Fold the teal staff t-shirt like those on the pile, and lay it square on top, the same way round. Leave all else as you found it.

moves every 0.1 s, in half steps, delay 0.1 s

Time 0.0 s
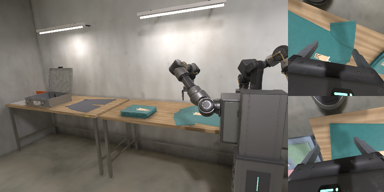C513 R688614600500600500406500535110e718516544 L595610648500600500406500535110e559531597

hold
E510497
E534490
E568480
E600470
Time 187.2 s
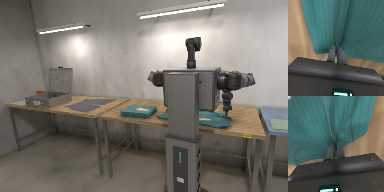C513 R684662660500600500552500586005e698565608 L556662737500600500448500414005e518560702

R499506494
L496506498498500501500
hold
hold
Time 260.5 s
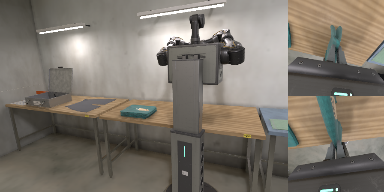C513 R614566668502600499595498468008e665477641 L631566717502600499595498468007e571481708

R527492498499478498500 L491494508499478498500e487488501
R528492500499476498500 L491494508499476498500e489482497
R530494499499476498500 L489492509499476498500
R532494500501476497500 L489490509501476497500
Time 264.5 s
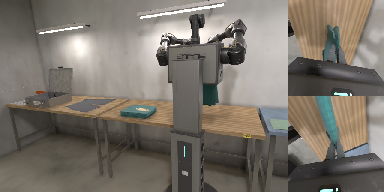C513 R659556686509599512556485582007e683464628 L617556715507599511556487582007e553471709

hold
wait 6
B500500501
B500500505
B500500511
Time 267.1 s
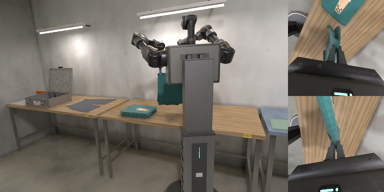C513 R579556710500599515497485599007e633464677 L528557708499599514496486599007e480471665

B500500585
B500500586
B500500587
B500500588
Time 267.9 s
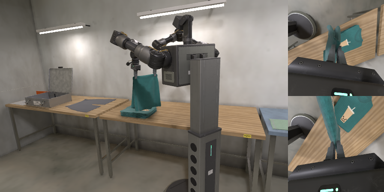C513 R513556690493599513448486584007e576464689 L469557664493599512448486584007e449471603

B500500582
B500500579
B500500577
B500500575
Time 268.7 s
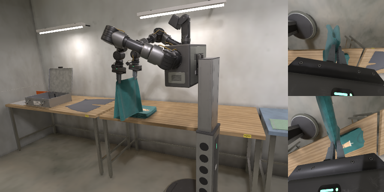C513 R471556649488599508417485554007e528464675 L443557607488599507417486554007e450471543

R504500503 B500500554
B500500548
B500500542
B500500537
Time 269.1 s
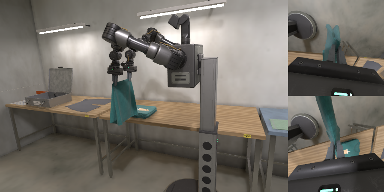C513 R461556632487599507410485541007e514464666 L440556586487599506410486541007e456471524

L501498504 B500500532
B500500525
R501498504 B500500520
L501500502500502500500 B500500514
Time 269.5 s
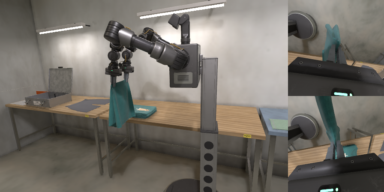C513 R457556622486599505407485534007e507464660 L439556575487599505407486534007e460471514

R501498504500502500500 L501500504 B500500508
B502500502
B511500500
B524500499
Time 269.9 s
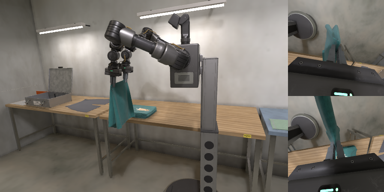C513 R456556621486599506407485533007e504464660 L438556573487599505407486534007e460471513

B536500499
R486508504 B546500499
B555500499
B558500499
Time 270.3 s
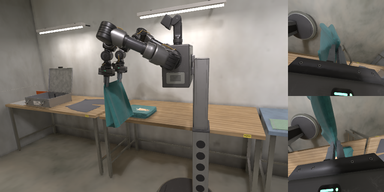C513 R437556627486599506407485534007e486464666 L420556579487599505407486534007e442471519

B558500500
B556500500
B550500500
B540500500
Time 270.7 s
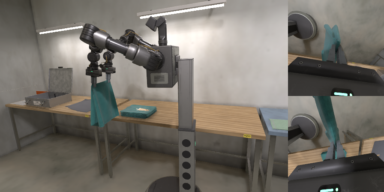C513 R414557635487599505407486534007e464464673 L397557587487599504407486534007e419471526

B529500500
B516500500
B505500497
B501500490
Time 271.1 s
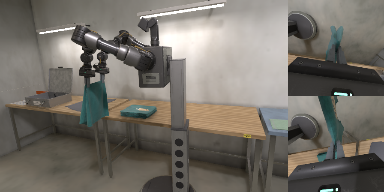C513 R406557638487599505407486534007e456464675 L388557590487599504407487534007e411471529

B501500479
B502500468
R495504510 L494504508 B503500458
B504500449
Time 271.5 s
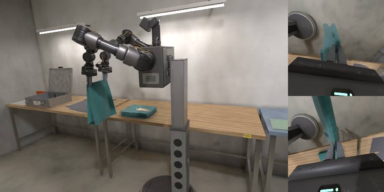C513 R411556648487599507410485542007e463464682 L389556602487599506410486542007e405471540

L500500506 B505500441
B505500434
B506500427
R505496502 B506500424
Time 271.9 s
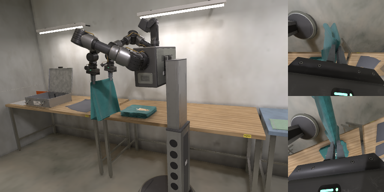C513 R422556672489599509420485558007e480464695 L392556631489599508420486558007e396471566

B506500420
B506500419
L501500502 B507500419
L503498500 B507500422
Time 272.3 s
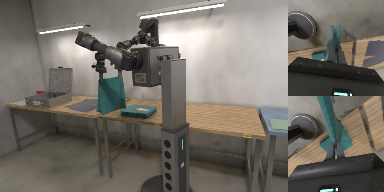C513 R442556698491599511436486575007e504464706 L403557665491599510436486576007e392471601

B506500425
B506500428
B505500436
B505500443
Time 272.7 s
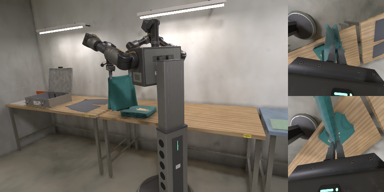C513 R464556715494599513453486587007e527464710 L419556691493599512453486587007e395471632

R498500496 B504500452
L498498496 B503500461
B502500472
R497498496 L498498495 B502500483
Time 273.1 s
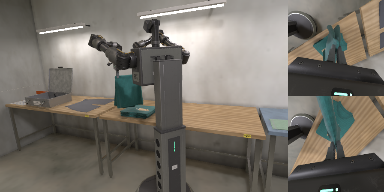C513 R478556723495599514464486592007e540464710 L431556705495599513464486592007e399471648

L496500494
L495500496
hold
hold
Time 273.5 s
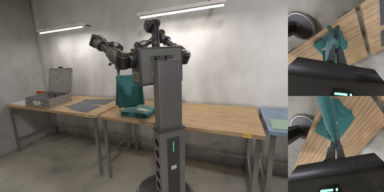C513 R479556724495599514465485593007e540464711 L431557706495599513465486593007e399471650

hold
R502498501
hold
hold
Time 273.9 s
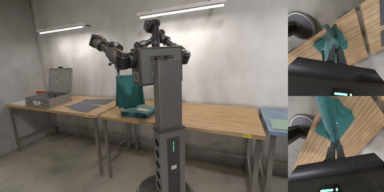C513 R479556724495599514465485593007e540464710 L431556706495599513465486593007e399471650

hold
hold
hold
hold
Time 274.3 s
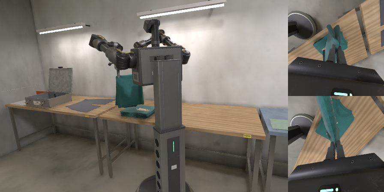C513 R479556723495599514465485593007e540464710 L431557705495599513465486593007e399471650

hold
hold
hold
hold
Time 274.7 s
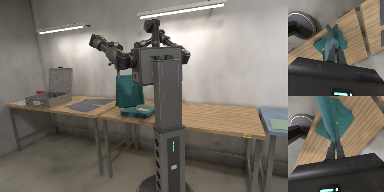C513 R479556724495599514465485593007e540464710 L431556706495599513465486593007e399471650

hold
hold
hold
hold
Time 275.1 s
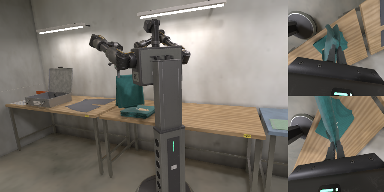C513 R479556724495599514465485593007e540464710 L431556706495599513465486593007e399471650

hold
hold
hold
hold
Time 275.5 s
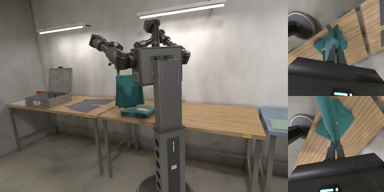C513 R479556724495599514465485593007e540464710 L431556705495599513465486593007e399471650

hold
hold
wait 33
R493500510500498500500 L495498506502498501500
R487500523502494501500 L490498513504494500500
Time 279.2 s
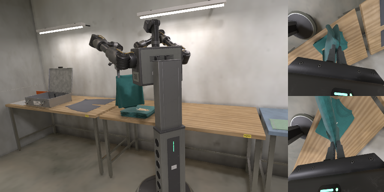C513 R479556724495599514465485592007e540464710 L431556706495599513465486593007e399471650

R480500533504492502500 L487498518504492500500
R478500538505490503500 L483500521505490503500
R474500541505490503500 L482500525505490503500
R473498543506488505500 L482500525507488503500
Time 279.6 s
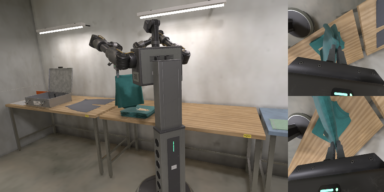C513 R474556731493598516459483590007e537466710 L428556710493598516459482590007e399472650

R472498546508488506500 L483498527507488503500
R470498550509486504500 L483498527509486504500
R469500552509486504500 L480498528509486504500
R466500553509484504500 L479500530508484506500
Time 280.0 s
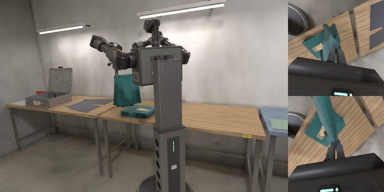C513 R468556741489597520452477585007e534468710 L424556715489597521452477584007e400473652

R466500553508484506500 L479500530508484506500
R466500553510484507500 L482500529510484507500
R468500554510484507500e487532509 L485500526510484507500
R465502550510482507500 L486502524510482507500
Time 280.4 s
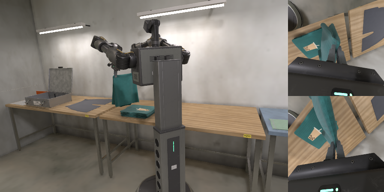C513 R461557751483595524444470577007e530473710 L420557721482595524444470577007e402474654

R466502548510482507500 L486502524510482507500
R467502546510482507500e488536507 L487502523508482506500
R468502545509482509500 L488502521510482507500
R471504544509482509500 L491504520509482509500e523500517
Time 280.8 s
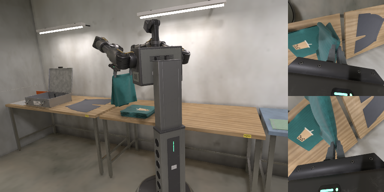C513 R455557760475593527436463568007e527480711 L417557726475593527436463568007e405475657

R471504542509482509500 L493504519509482509500e532488517
R471504537509482509500e490536506 L497502516507482508500e536484517
R473506534506484510500 L498502513507484508500e532490517
R475504530506484510500 L499504511507484508500
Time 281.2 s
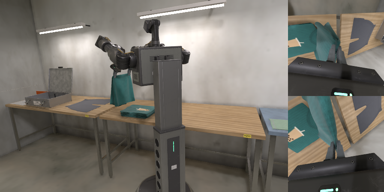C513 R449558768466590528431456558007e524487712 L416558729467590529431456558007e411474661

R476504526507484508500 L498506508507484508500
R479506526507484508500 L499506506506484510500
R481504522507484508500 L501504507505484509500
R484504519506486510500 L505504504506486507500
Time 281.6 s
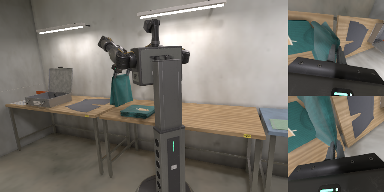C513 R444560773459587528428450548007e523492713 L416559731458586528428450548007e416475665

R485504517505488509500 L505504503506486507500
R486504516504488506500 L505506503504488506500
R486504511504488506500 L504506502503488508500e531502515
R487504509504490506500 L504504500504490506500
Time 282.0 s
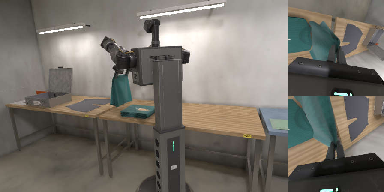C513 R442561776452584526426446540007e523496713 L417561731452584526427445540007e421476668

R490504506504492506500 L506502501504492506500e529494509
R493502506502492505500 L504502500503492504500
R496502503
L501500498
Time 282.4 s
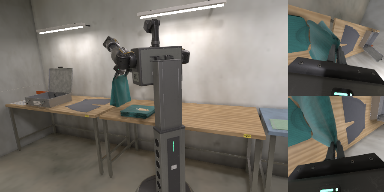C513 R440561777449582525426443536007e523499714 L418561732449582526426443536007e425476669

R498500499502500501500 Le508494502
hold
hold
hold
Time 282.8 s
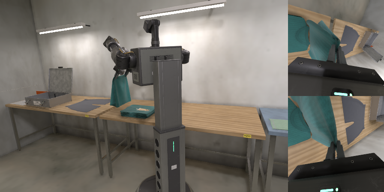C513 R440562777448582525426443536007e523499714 L417561731449582525426443536007e426475669

hold
hold
R500498500
hold
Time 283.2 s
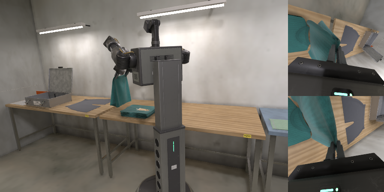C513 R440562777448582525426443536007e523498714 L418561732449582525426443536007e426475669

hold
hold
hold
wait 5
R503506499 L503506499
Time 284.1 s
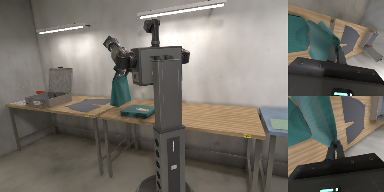C513 R440561777448582525426443536007e523498714 L418561732449582526426443536007e426475669

R504514500 L503514499499498502500
R504520500499498497500 L505522498
R507522499 L505524498498500499500
R506526496 L506526496
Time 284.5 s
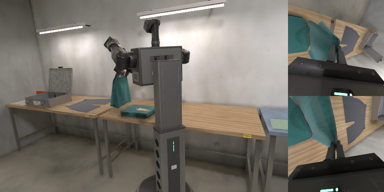C513 R441565777449583524425444535007e523500715 L419565731448582525426443536007e426478671

R509528495 L507526494
R510530494 L512530493
R514530493498500499500 L514532493
R517532492 L517532492499500497500
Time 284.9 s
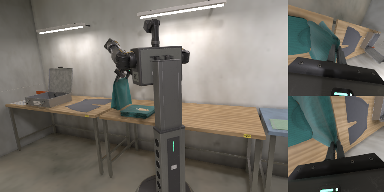C513 R443571776449583524425444536007e526502717 L420571730449582524426443536007e426481672

R520532490499500497500 L520532490
R524528487 L524528487
R527526484 L529528485
R534524485 L533526482499500497500
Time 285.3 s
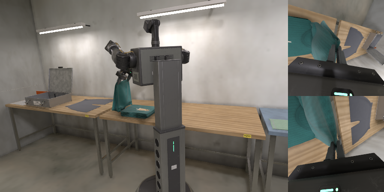C513 R447577774450583524425445536007e531501720 L424577728450583524425445536007e428485674

R537524482499500497500 L535524483
R537524482 L535522483
R535524481 L535524481498500499500
R535524483498500499500 L535526481e520512509
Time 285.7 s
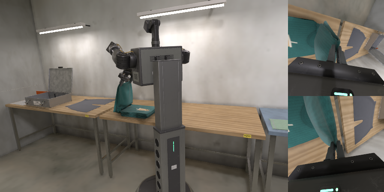C513 R454582771451584524424446536007e539500724 L431582725451584524425446537007e430488676

R535524481 L535526481499500497500e520512509
R535524481499500497500 L535524483e520514509
R535524483499500497500 L533524482499498497500e518514509
R530524483499500497500 L532526484
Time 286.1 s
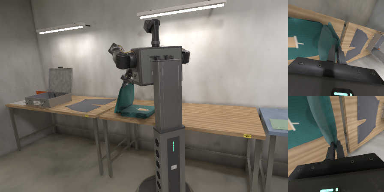C513 R461587768452585523424447537007e545499726 L438587722452585523424447537007e434491678

R530528483 L530526483499500497500
R529528485499500497500 L529526485
R528526487 L527526486499500497500
R526524488498500499500 L527526486
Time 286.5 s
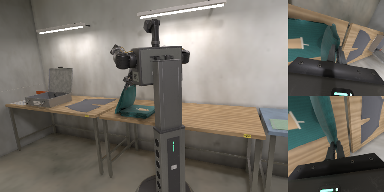C513 R466592765454586523423448537007e549501728 L444592719453586522423448537007e437494679

R526524488498500499500 L526524488
R523524489499500497500 L524522487
R521522488 L521522488498500499500
R519520489 L518520491
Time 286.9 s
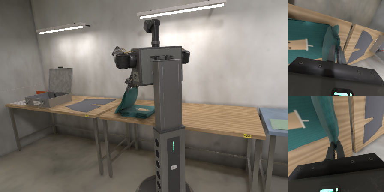C513 R471597763455586522422449538007e552502729 L449597717454586522423449538007e440498681

R518518491498500499500 L515518492499500497500
R514516493 L514516493
R512514494 L512514494
L506508496
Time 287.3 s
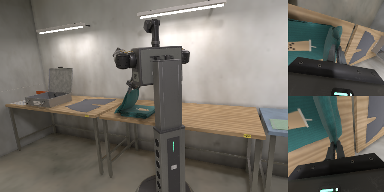C513 R474600761455587521422450538007e554504730 L452600715455587521422450538007e442501681

hold
L501500498
hold
hold
hold
